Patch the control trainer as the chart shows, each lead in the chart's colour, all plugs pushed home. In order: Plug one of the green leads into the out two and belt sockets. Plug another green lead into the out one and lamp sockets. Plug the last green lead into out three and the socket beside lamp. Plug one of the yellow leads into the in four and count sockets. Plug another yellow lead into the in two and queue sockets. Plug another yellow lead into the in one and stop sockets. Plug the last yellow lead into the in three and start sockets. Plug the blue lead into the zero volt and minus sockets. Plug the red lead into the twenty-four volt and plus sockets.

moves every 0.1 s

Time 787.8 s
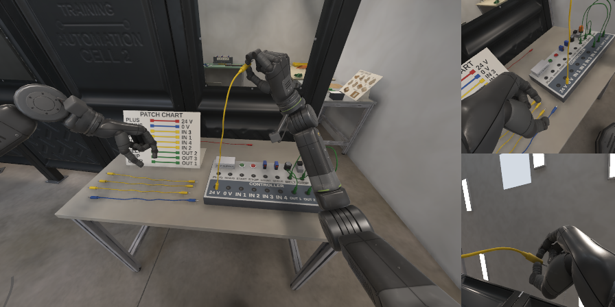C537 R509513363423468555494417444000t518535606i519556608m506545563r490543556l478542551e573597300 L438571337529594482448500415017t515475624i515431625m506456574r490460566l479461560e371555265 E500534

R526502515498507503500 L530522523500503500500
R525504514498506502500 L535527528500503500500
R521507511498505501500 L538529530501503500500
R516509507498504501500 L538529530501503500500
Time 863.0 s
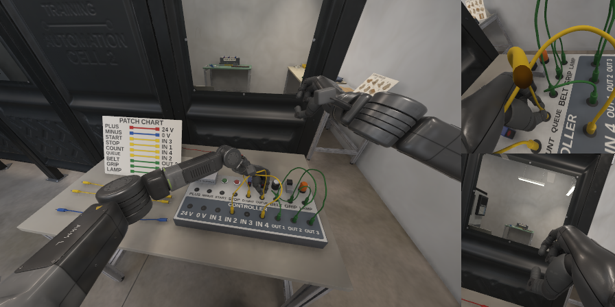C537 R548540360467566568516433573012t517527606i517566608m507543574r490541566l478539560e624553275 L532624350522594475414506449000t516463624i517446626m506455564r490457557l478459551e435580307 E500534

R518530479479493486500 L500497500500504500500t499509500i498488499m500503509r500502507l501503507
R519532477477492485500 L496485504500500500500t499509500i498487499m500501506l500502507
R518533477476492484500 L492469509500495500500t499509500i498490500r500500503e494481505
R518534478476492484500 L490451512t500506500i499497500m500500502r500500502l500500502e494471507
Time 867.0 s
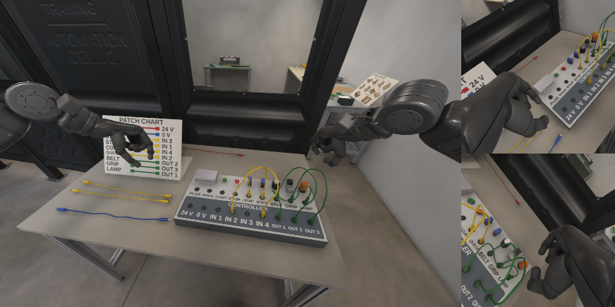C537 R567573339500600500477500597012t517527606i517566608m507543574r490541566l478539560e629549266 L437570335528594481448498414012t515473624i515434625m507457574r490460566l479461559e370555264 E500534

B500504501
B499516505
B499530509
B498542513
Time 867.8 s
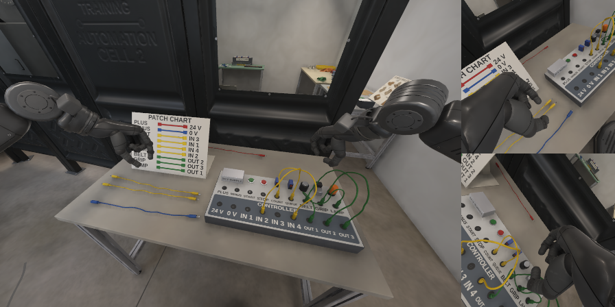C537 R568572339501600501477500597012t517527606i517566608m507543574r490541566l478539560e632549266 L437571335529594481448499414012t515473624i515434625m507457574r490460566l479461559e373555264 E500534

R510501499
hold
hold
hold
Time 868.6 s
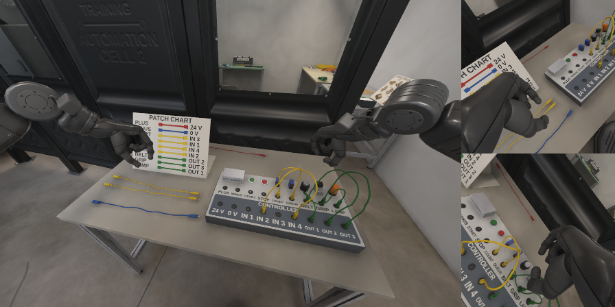C537 R567573339500600501477500597012t517527606i517566608m507543574r490541566l478539560e630549266 L437570335529594481448499414012t515473624i515434625m507457574r490460566l479461559e371555264 E500534

R486499495500500501500t500499500i500501500
R468499491499499502500
R451499488499499503500
R445499486499499504500i500501500
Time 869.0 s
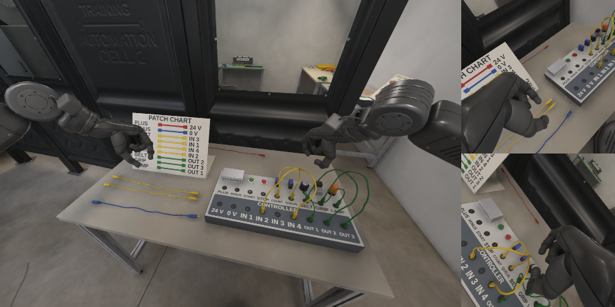C537 R557573337498600500476500597014t517526606i517567608m507543574r490541566l478539560e626548272 L437570335528594481448498414012t515473624i515434625m507457574r490460566l479461559e370555264 E500534

R442499485499499504500e479490531
R442499485499498505500
R441500486499498505500
R441503487499499505500
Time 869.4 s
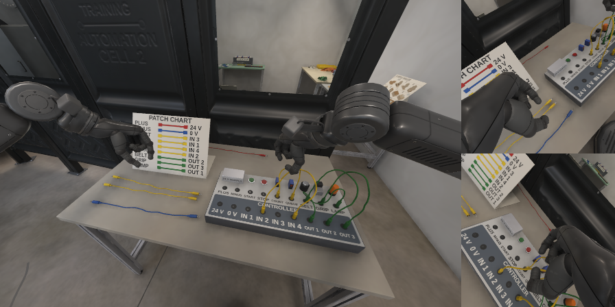C537 R537573332493600498475500597014t517526606i517568608m507543574r490541566l478539560e617545284 L437570335528594481448498414012t515473624i515434625m507457574r490460566l479461559e370555264 E500534

R442508493499499504500
R444515500499499504500e460499534
R448523509499499504500
R453529515499499504500
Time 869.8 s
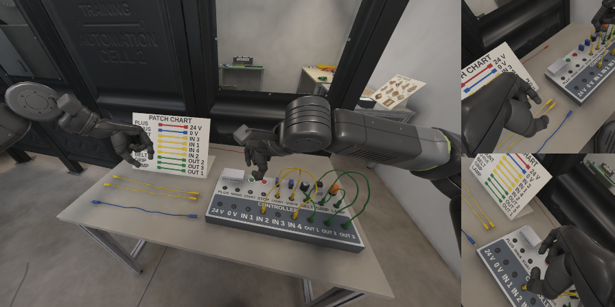C537 R512578331487599496473500596014t517526606i517568608m507543574r490541566l478539560e603545297 L437570335528594481448498414012t515473624i515434625m507457574r490460566l479461559e371555264 E500534

R458534521499499504500
R462536525500499504500
R464538527500499503500
R465538527500499503500
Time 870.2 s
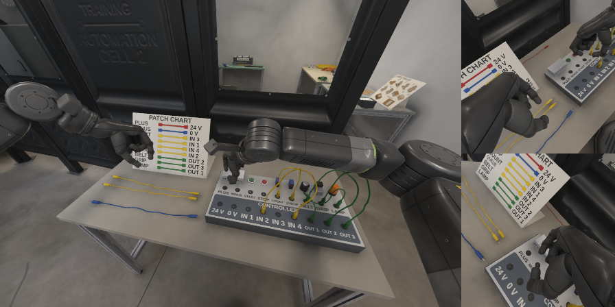C537 R496592340483598494472501596014t517526606i517568608m507543574r490541566l478539560e589553305 L437570335528594481448498414012t515473624i515434625m507457574r490460566l479461559e371555264 E500534

R464538527500499503500e467522513
R464538527500499503500e466521511
R464538527500499503500e463522509
R464538527500500503500e462524507
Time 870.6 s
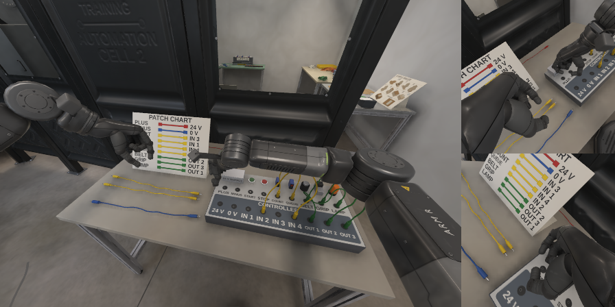C537 R481607350480598493470501596014t517526606i517568608m507543574r490541566l478539560e576561310 L437570335528594481448498414012t515473624i515434625m507457574r490460566l479461559e371555263 E500534

R465539527500500504500e462526504
R467541526e461526502
R471544523501499503500e463526499
R477547518e467527496
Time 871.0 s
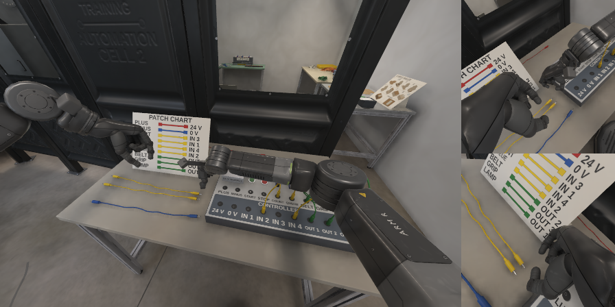C537 R467623359477597492470501595014t517526606i517568608m507543574r490541566l478539560e560571311 L437570335528594481448498414012t515473624i515434625m507457574r490460566l479461559e371555263 E500534

R487543511501500502500e477524495
R495535505
R501520502
hold
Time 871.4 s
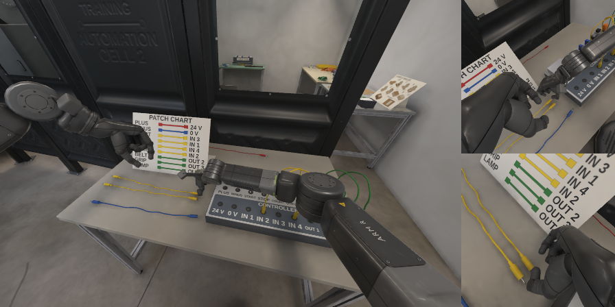C537 R463637362475597492469500595014t517526606i517568608m507543574r490541566l478539560e554579309 L437570335528594481448498414012t515473624i515434625m507457574r490460566l479461559e371555263 E500534

hold
hold
R501499499
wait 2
R502499499
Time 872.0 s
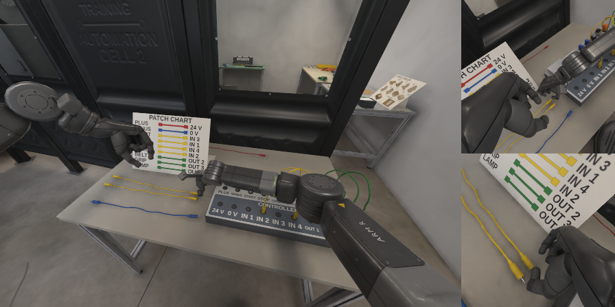C537 R463638362475597492470500595014t517526606i517568608m507543574r490541566l478539560e554579309 L437570335529594481448498414012t515473624i515434625m507457574r490460566l479461559e371555263 E500534

hold
hold
hold
R498507499
R496515499500501500500
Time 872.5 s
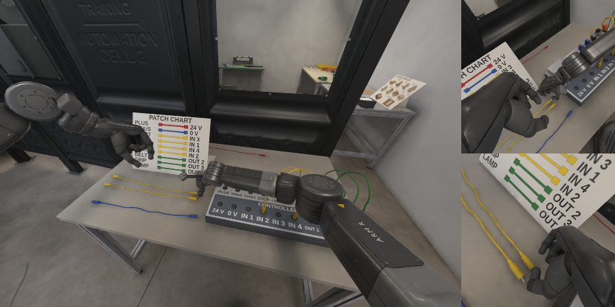C537 R463640363475597492470500595014t517526606i517568608m507543574r490541566l478539560e554579309 L437570335528594481448498414012t515473624i515434625m507457574r490460566l479461559e371555264 E500534

R494519498
R495516498
R498509498
R500504498
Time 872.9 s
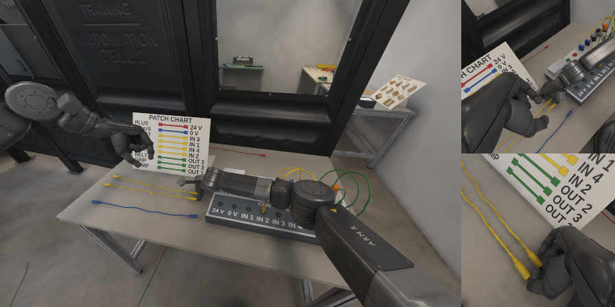C537 R461645362475597492470500596014t517526606i517568608m507543574r490541566l478539560e551583307 L437570335529594481448498414012t515473624i515434625m507457574r490460566l479461559e371555263 E500534

hold
R501499499
hold
hold
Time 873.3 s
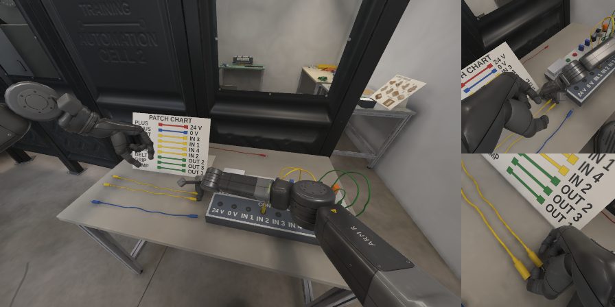C537 R461646362475597492470500596014t517526606i517568608m507543574r490541566l478539560e551583307 L437570335528594481448498414012t515473624i515434625m507457574r490460566l479461559e371555264 E500534

R500499499
R501500499
hold
R501500499
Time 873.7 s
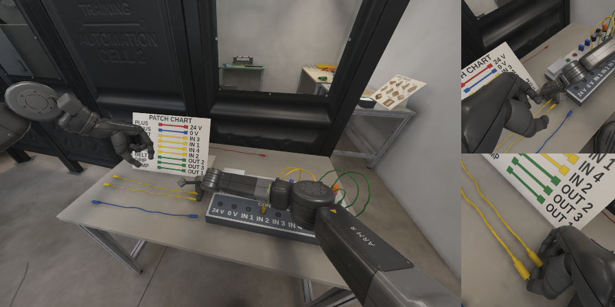C537 R461646362475597492470500596014t517526606i517568608m507543574r490541566l478539560e551584307 L437570335529594481448498414012t515473624i515434625m507457574r490460566l479461559e371555264 E500534

hold
hold
hold
Rt500505500i500495500
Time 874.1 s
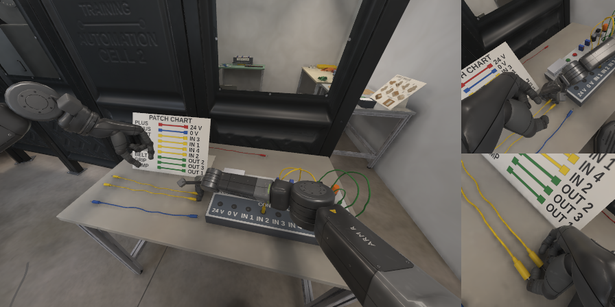C537 R461646362475597492470500596014t517526606i517568608m507543574r490541566l478539560e550584307 L437570335529594481448498414012t515473624i515434625m507457574r490460566l479461559e371555264 E500534

hold
Ri501495500
Ri501495500
Ri501495500
